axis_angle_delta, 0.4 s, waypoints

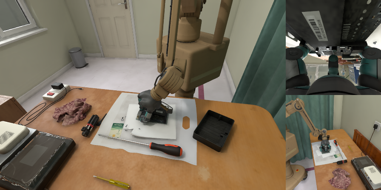R 538 269 42, 40 -46 -79, 91 28 30, 61, tips 0 -62 120, 50 29 119, 2 -1 111. Camera 726 715 508, -32 -71 -62, -87 48 -10

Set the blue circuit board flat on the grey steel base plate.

position: 0.0 -0.1 0.2; rotation: 0.83 0.55 0.07 0.1; gripper: 5.9; thumb: 0.0 -0.1 0.0; index: -0.1 0.0 0.0; middle: 0.0 -0.1 0.0
